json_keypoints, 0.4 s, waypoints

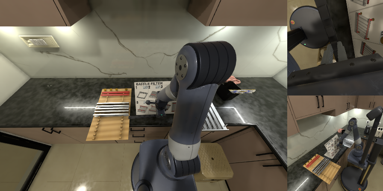R 352 45 129, 0 1 -100, 100 5 0, 15. Base. Head 0 52. Camera 16 154 787, 62 0 -78, 0 -100 0
{"arm": {"points": [352.3, 44.2, 248.7, 334.7, 44.3, 128.8, 369.5, 46.1, 128.7]}, "base": [0.0, 0.0, 0.000], "head": [0.000, 0.899]}

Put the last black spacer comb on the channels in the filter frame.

{"arm": {"points": [342.4, -110.8, 239.2, 332.3, -111.3, 119.2, 352.3, -110.4, 119.2]}, "base": [0.1, 0.0, 0.000], "head": [-0.001, 0.898]}
